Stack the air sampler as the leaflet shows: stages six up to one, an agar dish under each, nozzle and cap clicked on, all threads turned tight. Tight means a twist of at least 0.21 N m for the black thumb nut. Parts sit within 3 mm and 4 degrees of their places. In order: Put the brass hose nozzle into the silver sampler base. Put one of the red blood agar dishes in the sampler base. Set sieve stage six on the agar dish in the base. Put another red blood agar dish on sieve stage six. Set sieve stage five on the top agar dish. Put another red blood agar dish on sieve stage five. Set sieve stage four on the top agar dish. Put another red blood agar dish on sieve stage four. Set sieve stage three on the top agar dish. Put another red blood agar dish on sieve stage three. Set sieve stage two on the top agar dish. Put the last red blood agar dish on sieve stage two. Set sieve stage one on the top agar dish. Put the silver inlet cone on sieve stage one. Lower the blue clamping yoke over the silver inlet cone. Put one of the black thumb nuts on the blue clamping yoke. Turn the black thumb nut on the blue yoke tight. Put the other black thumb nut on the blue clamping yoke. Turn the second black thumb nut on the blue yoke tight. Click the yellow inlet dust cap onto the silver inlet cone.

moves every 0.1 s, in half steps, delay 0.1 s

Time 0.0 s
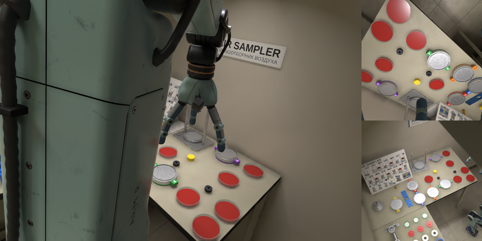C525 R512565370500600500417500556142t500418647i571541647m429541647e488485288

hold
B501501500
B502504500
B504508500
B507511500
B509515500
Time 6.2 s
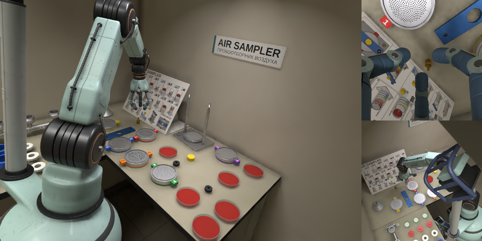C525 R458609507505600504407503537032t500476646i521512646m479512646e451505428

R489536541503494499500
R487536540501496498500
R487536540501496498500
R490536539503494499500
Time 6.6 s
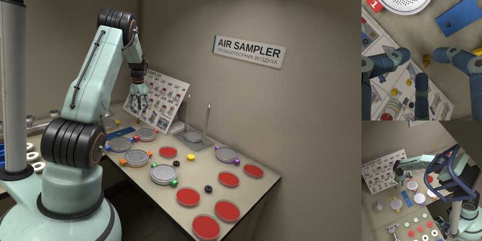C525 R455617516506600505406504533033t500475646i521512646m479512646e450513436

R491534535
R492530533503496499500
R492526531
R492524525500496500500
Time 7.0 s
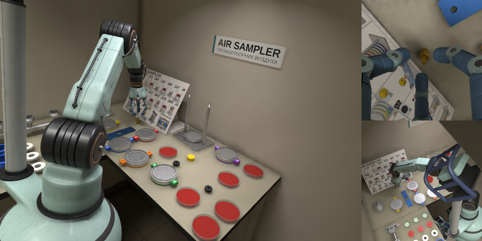C525 R453624524506600506405504530033t500475646i521512646m479512646e448520443

R494520519
R495514517503498499500
R496510513503498499500
R497508510
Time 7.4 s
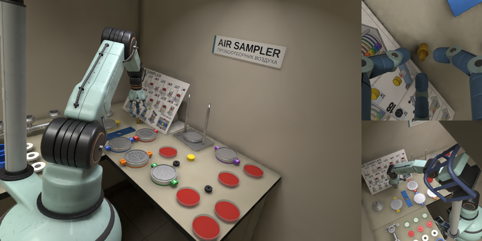C525 R452628528506600506404505528033t500475646i521512646m479512646e447526447

hold
hold
hold
R501514503
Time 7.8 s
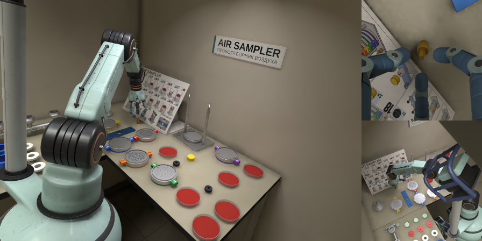C525 R452629530507600507404505528033t500475646i521512646m479512646e447527448

R502528507
R500534506500498500500
R501534504
R499532502
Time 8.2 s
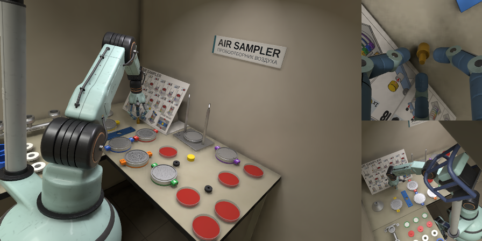C525 R452634531507600507404505527033t500475646i521512646m479512646e447530450

R500528500
R500516500
hold
hold
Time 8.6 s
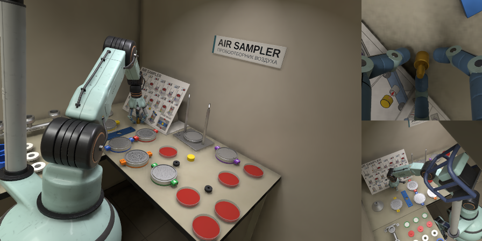C525 R452640531507600507404505527033t500475646i521512646m479512646e447533452

R500500500t500505500i496498500m504498500
Rt500511500i491495500m509495500
Rt500511500i491495500m509495500
Rt500505500i495497500m505497500
Rt500502499i496498498m504498498
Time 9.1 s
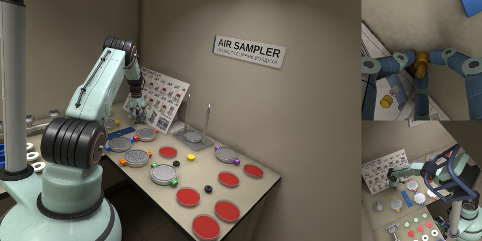C525 R452640531507600507404505527018t500484646i515509646m485509646e447533452

Rt500506496i490494494m510494494
Rt500511494i485491491m515491491
Rt500511494i486492492m514492492
hold
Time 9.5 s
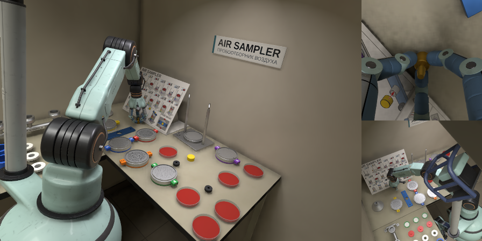C525 R452640531507600507404505527014t500485646i513507646m487507645e447533452

hold
R500486500
R505472497
R518466491
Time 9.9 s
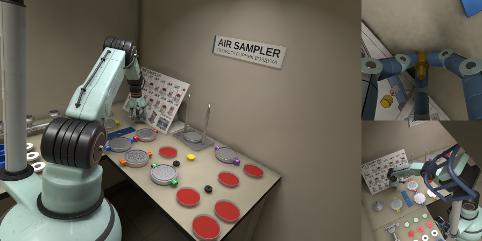C525 R452639531507600507404505527014t500486645i513507645m487507645e447533452

R533468481500502500500
R553474471
R567486462500502500500
R572490458498504499500
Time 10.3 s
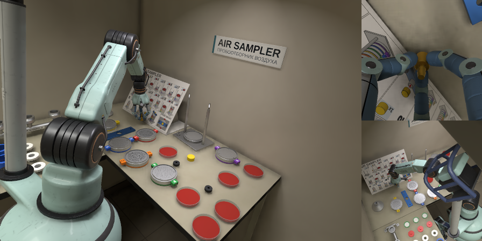C525 R459632527507600507404505527014t500486645i513507645m487507645e451526447

R574488458
R574488458500502500500
R577490457500504500500
R577488457
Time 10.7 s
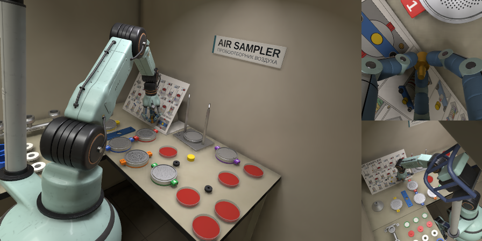C525 R473630519507600506404505529014t500486645i513507645m487507645e458521442

R574488458
R574490458498502499500
R574490458500504500500
R569490461500504500500
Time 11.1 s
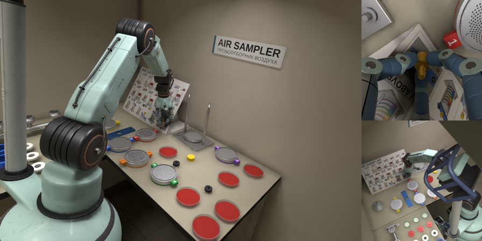C525 R489628510507600507405505531014t500486645i513507645m487507645e465517436

R563490466
R550492474499502497500
R535498484t500509496m510489493
R517500493
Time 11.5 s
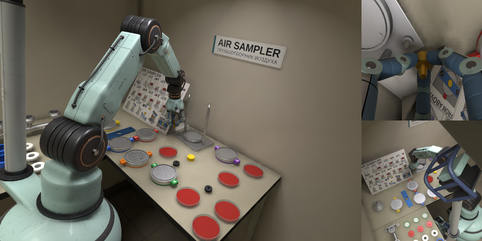C525 R504625501507600507406505533014t500486645i514507646m488509645e470514431

hold
hold
R500500500
R502502501
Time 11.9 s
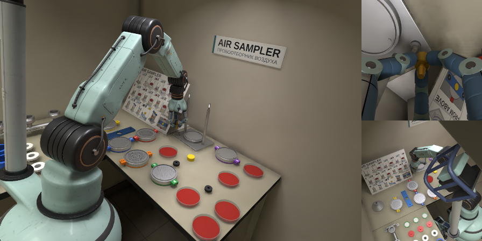C525 R506625500508600506406505533014t500485646i513507646m487507645e471514431

R507508504
R512518510
R515524513
R515524513498502499500
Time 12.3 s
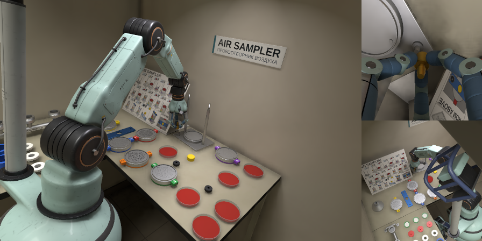C525 R508627501508600506406505533014t500485646i513507646m487507645e472516432

R510520507
R505516504
R502512501
R500512500
